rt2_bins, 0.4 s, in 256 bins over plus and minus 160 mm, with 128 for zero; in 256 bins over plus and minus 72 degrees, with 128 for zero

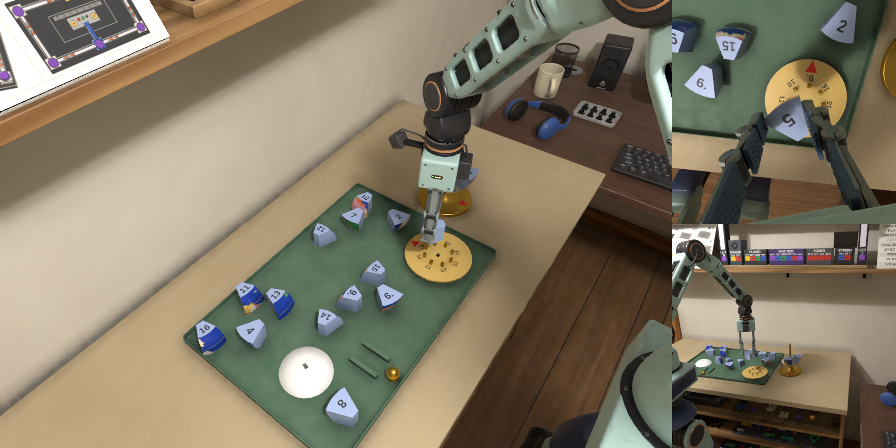R 467 -168 142, -1 1 -100, 39 -92 -1, 43. Base. Camera 198 425 791, 45 -53 -72, -78 -63 -3

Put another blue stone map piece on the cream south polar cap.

0 175 53 174 128 127 95 193 128 128 128
